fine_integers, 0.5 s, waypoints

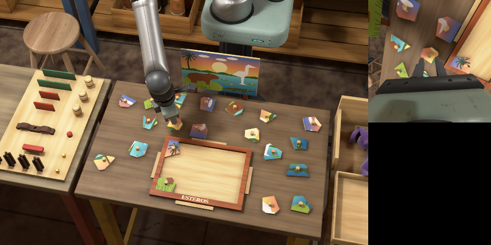R 518 -116 60, -16 9 -98, 87 48 -10, 28. Base. Camera 1502 222 1480, -55 -17 -81, -22 97 -5
51832,-11590,6045,-15215,-25381,68,2779,0,0,0

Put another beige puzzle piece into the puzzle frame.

41621,-12756,5563,-7931,-27644,-916,2779,0,18,0
